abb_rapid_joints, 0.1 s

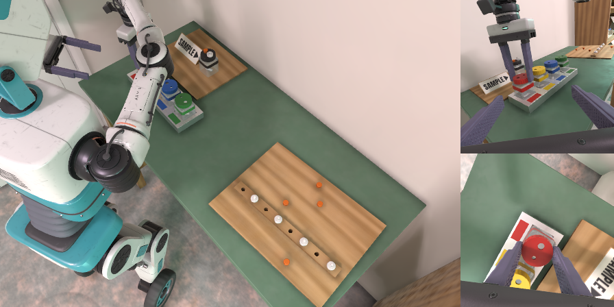R joints 96 -10 -93 42 -83 91 145, 550 59 93, 0 0 -100, 100 -5 0, 56. L joints 42 82 -65 107 -10 43 -105, 444 202 118, 33 -92 -21, -94 -33 0, 128. Torso joints 341. Base. Camera -199 -640 996, 48 23 -84, 43 -90 0
T_ROB_R: MoveAbsJ [95.5,-10.5,-93.3,41.5,-83.0,91.3,145.0], vmax, fine, tool0;
T_ROB_R: g_MoveTo 56.0;
T_ROB_L: MoveAbsJ [42.1,81.9,-64.6,107.1,-10.2,43.4,-105.2], vmax, fine, tool0;
T_ROB_L: g_MoveTo 128.0;
Set_torso [340.9];
Set_base [0.0,0.0,0.0];

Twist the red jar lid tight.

T_ROB_R: MoveAbsJ [95.5,-10.5,-93.3,41.5,-83.0,91.3,145.9], vmax, fine, tool0;
T_ROB_R: g_MoveTo 68.0;
